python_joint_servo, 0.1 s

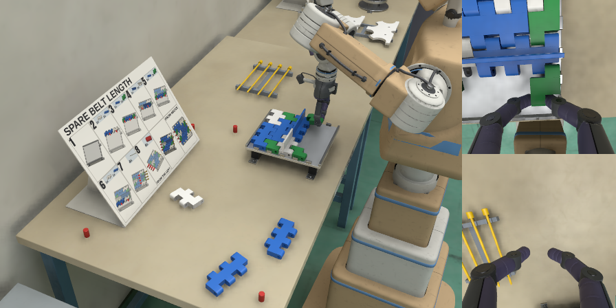R joints 122 30 -129 89 -68 27 -24, 441 -309 1002, 0 0 -100, -98 18 0, 24, tips 0 -21 146, 0 20 146. L joints 111 -11 -110 96 -64 17 -69, 309 4 948, 0 0 -100, 5 -100 0, 10, tips 0 13 145, 0 -14 146. Torso joints 524. Base. Camera -63 1286 1830, 37 -70 -61, -88 -47 0
right.servo_j([2.125, 0.527, -2.252, 1.561, -1.184, 0.464, -0.427])
right.gripper.move(0.024)
right.move_thumb(0.000, -0.021, 0.146)
right.move_index(0.000, 0.020, 0.146)
left.servo_j([1.942, -0.195, -1.916, 1.679, -1.121, 0.301, -1.213])
left.gripper.move(0.010)
left.move_thumb(0.000, 0.013, 0.145)
left.move_index(0.000, -0.014, 0.146)
torso.move(0.524)
base.move(0.000, 0.000, 0.000)

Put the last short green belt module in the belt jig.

left.servo_j([1.936, -0.204, -1.918, 1.670, -1.121, 0.299, -1.209])
left.gripper.move(0.000)
left.move_thumb(0.000, -0.006, 0.136)
left.move_index(0.000, 0.014, 0.131)
